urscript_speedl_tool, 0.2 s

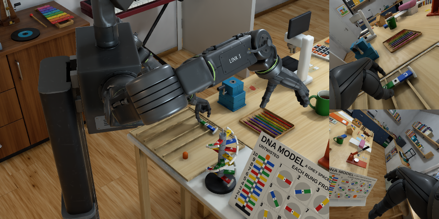R 271 659 937, 0 100 0, 98 0 18, 81, tips 13 -10 103, 18 89 104, 3 89 105, -11 90 102, -24 88 86. L 131 1209 1618, 14 97 -18, -79 0 -62, 26, tips 12 -13 105, 13 -66 106, 6 -36 62, -8 -33 56, -18 -33 50. Base. Camera 1266, -2 58 81, 100 4 0

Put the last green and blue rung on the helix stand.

speedl(in_tool([0.000, 0.000, 0.000, 0.00, 0.00, 0.00]), a=5) # right
rq_move(0) # right
set_thumb([0.000, 0.000, 0.000]) # right
set_index([0.000, 0.000, 0.000]) # right
set_middle([0.000, 0.000, 0.000]) # right
set_ring([0.000, 0.000, 0.000]) # right
set_little([0.000, 0.000, 0.000]) # right
speedl(in_tool([-0.016, -0.008, 0.071, 0.00, 0.00, 0.00]), a=5) # left
rq_move(198) # left
set_thumb([0.000, -0.026, 0.000]) # left
set_index([0.000, 0.028, 0.000]) # left
set_middle([0.000, 0.000, 0.000]) # left
set_ring([0.000, 0.000, 0.000]) # left
set_little([0.000, 0.000, 0.000]) # left
set_base([0.000, 0.000, 0.00])
